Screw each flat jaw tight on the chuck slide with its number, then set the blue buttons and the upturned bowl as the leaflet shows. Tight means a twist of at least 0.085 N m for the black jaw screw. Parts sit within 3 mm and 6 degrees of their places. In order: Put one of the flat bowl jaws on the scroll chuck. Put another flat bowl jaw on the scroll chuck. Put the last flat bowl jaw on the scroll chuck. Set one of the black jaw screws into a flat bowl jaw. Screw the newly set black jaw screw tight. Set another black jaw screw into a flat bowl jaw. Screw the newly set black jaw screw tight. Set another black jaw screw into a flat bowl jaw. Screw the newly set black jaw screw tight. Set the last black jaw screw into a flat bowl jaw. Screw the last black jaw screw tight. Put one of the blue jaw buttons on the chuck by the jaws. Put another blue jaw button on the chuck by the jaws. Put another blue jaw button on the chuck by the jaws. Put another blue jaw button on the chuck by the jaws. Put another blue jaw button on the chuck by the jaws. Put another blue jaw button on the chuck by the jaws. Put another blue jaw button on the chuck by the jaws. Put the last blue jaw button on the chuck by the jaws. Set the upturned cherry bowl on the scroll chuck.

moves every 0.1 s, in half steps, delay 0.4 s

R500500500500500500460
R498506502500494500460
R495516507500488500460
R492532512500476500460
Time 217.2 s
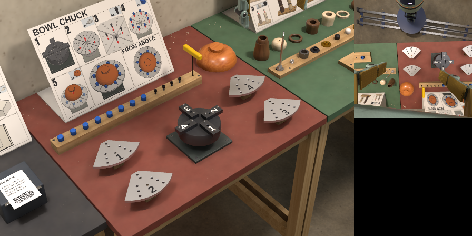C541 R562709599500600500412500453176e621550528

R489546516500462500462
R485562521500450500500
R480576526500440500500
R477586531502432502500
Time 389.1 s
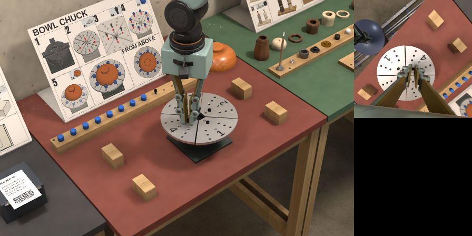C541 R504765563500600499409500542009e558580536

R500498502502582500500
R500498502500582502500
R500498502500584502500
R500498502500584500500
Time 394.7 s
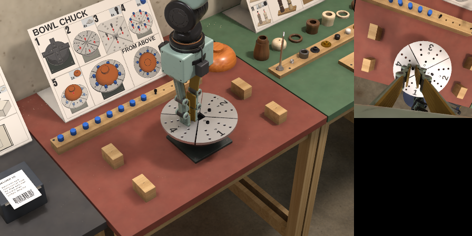C541 R504765562500600501565500576014e558580535

R500500500500584500500
R500500500500584500500
R500500500500584502500
R500500500500582500500
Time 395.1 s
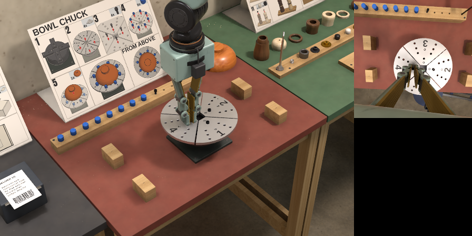C541 R504765562500600501591500541009e558580535

R500500502500582500500
R500500502500582500500
R500500500500584500500
R500500500500584500500
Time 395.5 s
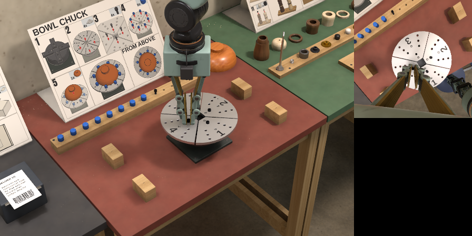C541 R504765562500600501598500480009e558580536

R500500500500582500500
R500500500500582500500
R500500500500584500500
R500500500500582500500
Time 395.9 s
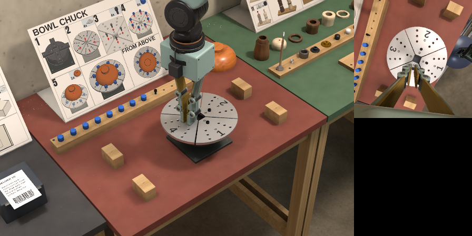C541 R503765562500600500569500427009e558580536

R500500500500582500500
R500500500500584500500
R500500502500584500500
R500500502500582500500
